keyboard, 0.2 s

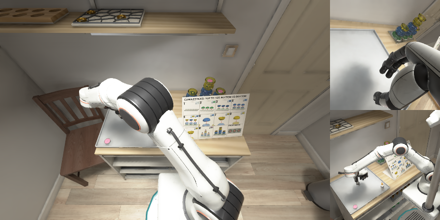R -227 675 516, 2 100 1, 82 -2 57, 50, tips 21 31 177, 34 103 178, 9 102 178, -14 57 94, -30 55 84. Base. Head 0 50. Camera 828, 0 77 64, 100 0 0

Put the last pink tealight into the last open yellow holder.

> a40 f9 s24 e3
